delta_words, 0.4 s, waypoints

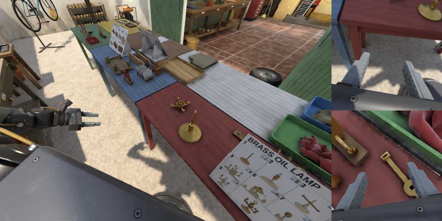R 739 608 77, -1 77 64, 100 1 1, 66. L -369 527 398, 72 57 40, 49 0 -87, 56. Base. Camera 707, 0 75 66, 100 0 0

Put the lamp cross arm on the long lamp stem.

R right 43 down 45 near 50 cw 2 L right 0 B500500500
